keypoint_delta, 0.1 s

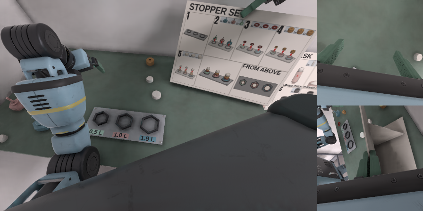R 285 186 486, -73 66 -15, 28 49 82, 3. L -271 336 355, -5 88 48, 94 -12 31, 110. Base. Camera 456, 0 84 54, 100 0 0

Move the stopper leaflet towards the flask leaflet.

R501511503501502502499498494 L500500500
